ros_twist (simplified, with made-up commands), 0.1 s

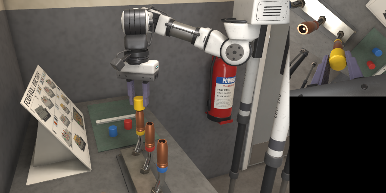R 589 240 220, 0 0 -100, 95 -31 0, 32. Base. Camera 534 868 494, 5 -92 -38, -100 -5 -3

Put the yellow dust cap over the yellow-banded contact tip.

twist: {linear: {x: 0.001, y: 0.000, z: -0.043}, angular: {x: 0.00, y: 0.00, z: 0.00}}
gripper: {position: 0.024}
cmd_vel: {linear: {x: 0.000, y: 0.000}, angular: {z: 0.00}}
